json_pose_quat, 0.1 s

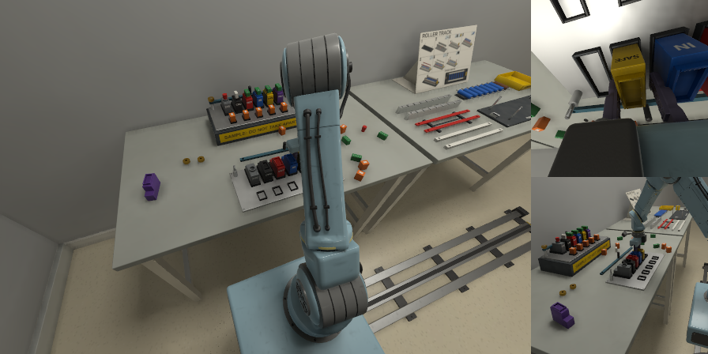R 501 -188 51, -1 0 -100, 0 100 0, 38. Base. Head -20 50. Camera 12 158 615, 60 -23 -77, -35 -94 0
{"arm": {"position": [0.501, -0.188, 0.051], "rotation": [0.006, 0.000, -1.000, 0.001], "gripper": 0.038}, "base": [0.000, 0.000, 0.000], "head": [-0.358, 0.872]}

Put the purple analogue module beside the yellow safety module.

{"arm": {"position": [0.502, -0.189, 0.052], "rotation": [0.005, 0.000, -1.000, 0.001], "gripper": 0.044}}
